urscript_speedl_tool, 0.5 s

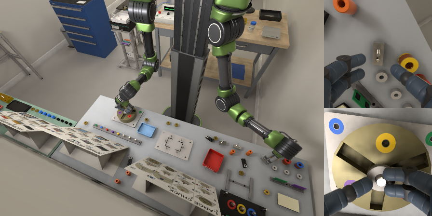R -300 898 619, -3 100 0, 98 3 -17, 12, tips 0 -15 129, 12 14 130, -12 15 131. L 569 884 273, 0 100 0, 89 0 46, 34, tips 0 26 146, 12 -25 146, -12 -25 146. Base. Camera 1808, -4 81 58, 100 4 0

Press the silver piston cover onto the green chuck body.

speedl(in_tool([0.000, 0.000, 0.013, 0.00, 0.00, 0.00]), a=5) # right
rq_move(228) # right
set_thumb([0.000, -0.002, 0.001]) # right
set_index([0.000, 0.000, 0.000]) # right
set_middle([0.000, 0.000, 0.000]) # right
speedl(in_tool([0.000, 0.000, 0.000, 0.00, 0.00, 0.00]), a=5) # left
rq_move(185) # left
set_thumb([0.000, 0.000, 0.000]) # left
set_index([0.000, 0.000, 0.000]) # left
set_middle([0.000, 0.000, 0.000]) # left
set_base([0.000, 0.000, 0.000])
